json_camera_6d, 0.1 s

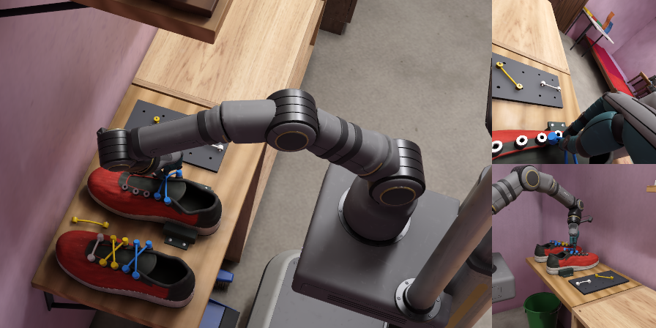R -164 17 1648, -11 50 86, 86 -40 33, 0, tips 13 32 105, 14 43 106, 5 37 59. Base. Camera 1515, 11 -54 -84
{"arm": {"position": [-0.164, 0.017, 1.648], "rotation": [-0.507, -0.772, 0.383, 0.856, -0.396, 0.334], "gripper": 0.000, "thumb": [0.013, 0.032, 0.105], "index": [0.014, 0.043, 0.106], "middle": [0.005, 0.037, 0.059]}, "base": [0.000, 0.000, 0.000]}

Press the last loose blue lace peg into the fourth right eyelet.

{"arm": {"position": [-0.156, 0.013, 1.645], "rotation": [-0.468, -0.771, 0.432, 0.869, -0.311, 0.386], "gripper": 0.000, "thumb": [0.013, 0.041, 0.103], "index": [0.015, 0.036, 0.103], "middle": [0.005, 0.037, 0.056]}, "base": [0.000, 0.000, 0.000]}
